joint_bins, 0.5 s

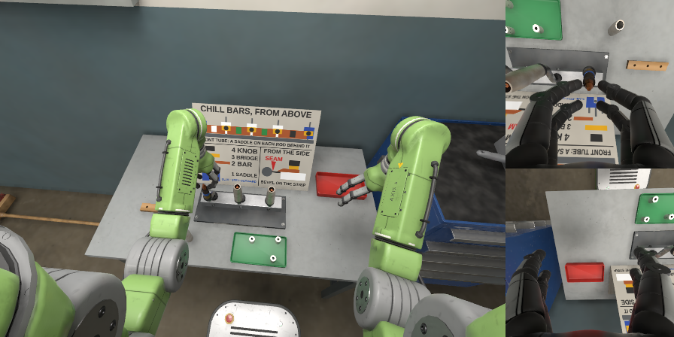R joints 15 -31 92 55 111 158 7, 439 -292 1042, 0 0 -100, 0 100 0, 126, tips 18 -74 147, 18 74 147, -18 74 147, -18 -74 147. L joints 0 -15 70 57 122 145 33, 494 200 982, 0 0 -100, -2 100 0, 22, tips 18 19 146, 18 -19 147, -18 -19 147, -18 19 146. Torso joints 798. Base. Head 5 55. Camera 105 6 1634, 57 5 -82, 9 -100 0

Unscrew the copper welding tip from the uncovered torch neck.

128 128 128 128 128 128 128 255 128 128 128 128 128 128 128 128 128 128 128 128 127 127 129 128 128 129 126 14 128 124 126 128 134 126 128 133 126 128 123 126 128 128 128 128 128 128
